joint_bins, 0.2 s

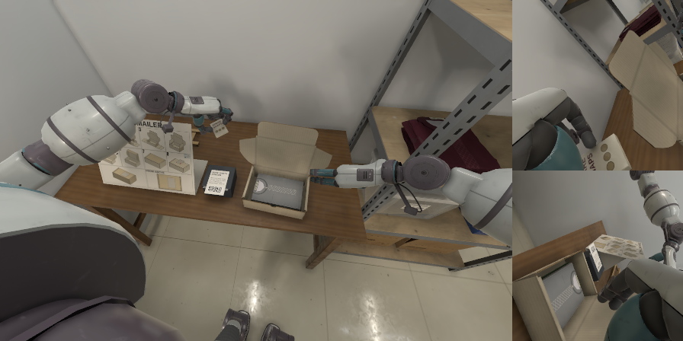R joints 76 61 -94 117 105 -25 -89, 554 -95 192, 52 31 -80, -37 92 11, 115, tips 22 -10 153, 30 125 155, 6 125 154. L joints 15 63 -12 114 78 -45 -28, 606 352 244, 30 -9 -95, -65 71 -28, 24, tips 23 -27 137, 24 -88 138, 8 -56 79. Torso joints 564. Base. Camera 102 25 755, 56 20 -80, 33 -94 0

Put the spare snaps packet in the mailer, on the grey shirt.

129 129 128 129 127 128 130 245 128 128 128 128 128 128 128 128 128 99 142 146 148 110 145 165 20 128 128 128 128 128 128 128 128 128 127 128 128 128
